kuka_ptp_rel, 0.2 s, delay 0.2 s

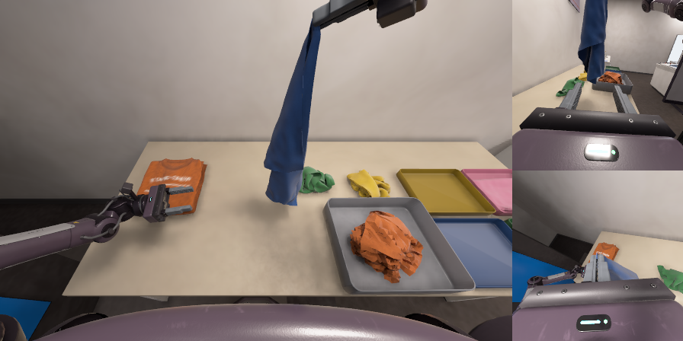R joints 132 61 -86 108 -56 28 -37, 504 -104 697, 50 71 -50, 54 -70 -46, 2. L joints 55 71 -107 88 37 66 74, 437 217 258, 15 -99 5, -99 -15 0, 59. Torso joints 854. Base. Head 0 50. Camera 132 1 765, 64 0 -77, 0 -100 0

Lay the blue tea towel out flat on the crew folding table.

R: PTP_REL {A1 -0.80, A2 -0.17, A3 1.17, A4 -0.27, A5 -0.87, A6 0.00, A7 7.75}
R: GRIP(0.0)
